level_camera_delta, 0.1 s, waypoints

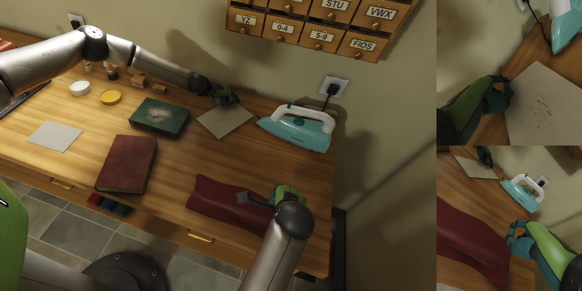R 191 614 256, 0 100 0, 40 0 92, 0, tips 33 78 94, 28 110 121, 5 40 64, -10 38 59, -22 38 55. L 67 697 752, 14 98 11, -78 17 -60, 0, tips 33 -78 94, 29 -111 121, 6 -40 64, -10 -38 58, -22 -38 54. Camera 696, 4 79 61, 100 -6 0

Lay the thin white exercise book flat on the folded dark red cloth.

R500500500499501501500t500500500i500500500m500499501r500499500l500500500 L463501460500500500500t500500502i500502500m500500500r500499500l501500500
